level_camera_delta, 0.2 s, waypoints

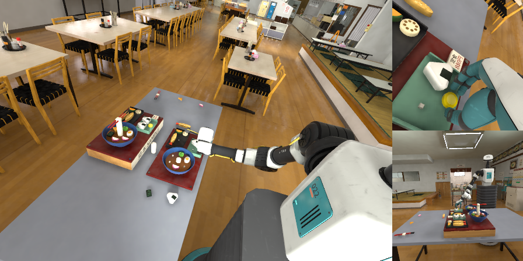R 170 791 793, 0 100 1, 30 -1 95, 29, tips 16 26 125, 24 70 126, 7 69 126, -10 43 56, -22 42 51. Base. Camera 1602, 11 64 76, 99 -17 0

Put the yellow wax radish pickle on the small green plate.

R500487500500500500506t500496500i500501500m500503500r500497505l501497504 B500500500
